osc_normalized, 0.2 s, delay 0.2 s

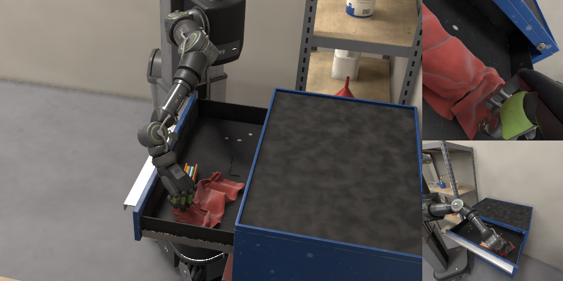R 561 -427 877, 2 -11 -99, 94 35 -2, 15, tips 16 29 114, 25 60 112, 6 60 114, -12 41 95, -23 36 70. Camera 1634 -1031 1976, -68 44 -58, 53 85 2

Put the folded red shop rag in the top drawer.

[-0.005, 0.000, -0.042, -0.001, -0.006, 0.000, 0.66, 0.000, 0.000, 0.000, 0.000, 0.000, 0.000, 0.000, 0.000, 0.000, 0.000, 0.000, 0.000, 0.000, 0.000, 0.000]
